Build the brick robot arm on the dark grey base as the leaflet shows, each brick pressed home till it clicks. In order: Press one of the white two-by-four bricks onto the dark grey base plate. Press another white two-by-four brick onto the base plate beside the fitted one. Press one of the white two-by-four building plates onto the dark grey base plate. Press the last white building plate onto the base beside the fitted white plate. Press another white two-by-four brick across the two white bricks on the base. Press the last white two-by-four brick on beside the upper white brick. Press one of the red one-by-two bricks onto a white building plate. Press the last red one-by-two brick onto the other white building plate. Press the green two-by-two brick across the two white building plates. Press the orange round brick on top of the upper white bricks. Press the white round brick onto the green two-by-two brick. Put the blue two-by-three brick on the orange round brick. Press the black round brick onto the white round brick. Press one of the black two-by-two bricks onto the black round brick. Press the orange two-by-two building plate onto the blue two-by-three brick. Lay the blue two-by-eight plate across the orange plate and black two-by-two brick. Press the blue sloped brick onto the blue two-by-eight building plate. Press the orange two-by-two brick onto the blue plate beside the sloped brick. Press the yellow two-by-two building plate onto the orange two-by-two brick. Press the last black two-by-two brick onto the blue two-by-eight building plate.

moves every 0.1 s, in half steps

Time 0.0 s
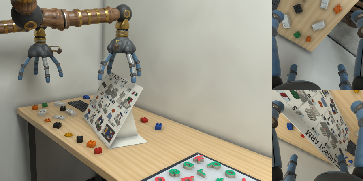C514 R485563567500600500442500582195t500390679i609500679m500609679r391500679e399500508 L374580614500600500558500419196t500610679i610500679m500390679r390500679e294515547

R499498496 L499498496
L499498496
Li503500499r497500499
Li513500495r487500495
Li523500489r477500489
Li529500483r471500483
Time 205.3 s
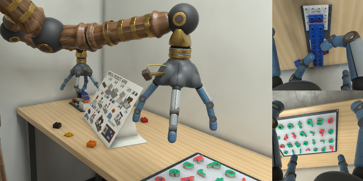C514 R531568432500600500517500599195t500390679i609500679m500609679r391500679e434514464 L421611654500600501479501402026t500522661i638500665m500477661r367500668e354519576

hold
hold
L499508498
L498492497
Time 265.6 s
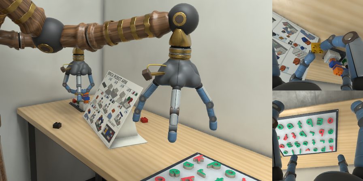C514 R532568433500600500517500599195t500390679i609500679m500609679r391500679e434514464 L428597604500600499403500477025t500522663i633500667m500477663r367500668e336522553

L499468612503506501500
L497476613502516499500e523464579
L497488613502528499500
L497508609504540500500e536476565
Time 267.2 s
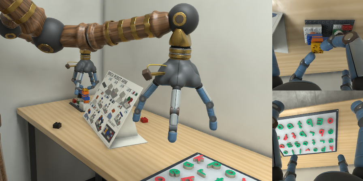C514 R532568433500600500517500599195t500390679i609500679m500609679r391500679e434514464 L428603645500600500402500518025t500522663i632500668m500477663r368500668e350515577

hold
L495500499
L496502498
L498504497
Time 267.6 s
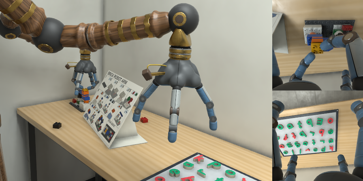C514 R532568433500600500517500599195t500390679i609500679m500609679r391500679e434514464 L428604645500600500402500518025t500522663i632500668m500477663r368500668e350515577

L498514497
L497522499
L497520499
hold
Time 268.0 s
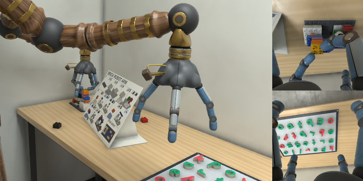C514 R532568432500600500517500599195t500390679i609500679m500609679r391500679e434514464 L428605645500600500402500518026t500522661i632500668m500476661r368500668e350515577

hold
hold
L499504498t500497499i501500500m500506498r499500499
L499496498m500505499
L499494498t500499499m500502499r499500500
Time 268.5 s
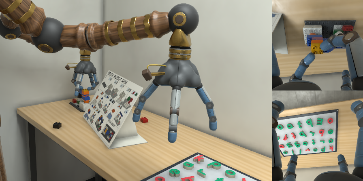C514 R532568433500600500517500599195t500390679i609500679m500609679r391500679e434514464 L428605645500600500402500518026t500522662i633500667m500477662r367500668e350515577

L496490498t500500499i499500500m500499499r500500501
L496482498t500501499m500498499r501500501
L496476493t500499500m500500499
L491472473500502500500t500501501i506500496m500500501r496500496
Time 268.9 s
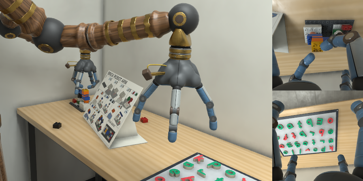C514 R532568433500600500517500599195t500390679i609500679m500609679r391500679e434514464 L428602644500600500402500518027t500523661i632500668m500476661r368500669e349514577

L484474449500506500500t500502501i509500494m500500501r491500493
L477478421500506500500t500502501i510500493r489500492
L470482397499506498500i507500494r492500493
L468490387497508499500i505500496m500499501r495500496
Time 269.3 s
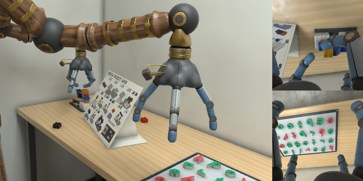C514 R532568433500600500517500599195t500390679i609500679m500609679r391500679e434514464 L423597628500600501403500522029t500524662i643500661m500476662r357500660e338514567

L469496384498508501500r497500497
L469502384498506501500
L467508385496506500500
L468514387496506500500r496500496
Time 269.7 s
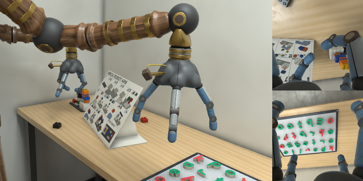C514 R532568433500600500517500599195t500390679i609500679m500609679r391500679e434514464 L417597603500600501404500528029t500524663i646500658m500475663r358500662e327514550

L468522387497506499500r495500496
L467532389498508501500
L468542394498508501500i500500499e472492433
L473560407497506499500e492522407
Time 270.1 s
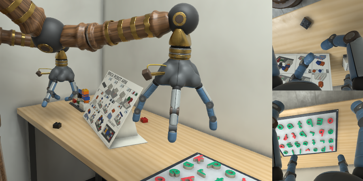C514 R532568433500600500517500599195t500390679i609500679m500609679r391500679e434514464 L410604578500600501406500533029t500524663i645500658m500475663r354500658e318511534

L479572424497504499500i501500498e512544391
L487566454498504501500i503500497e519536426
L492550479i503500497e515520475
L498528492
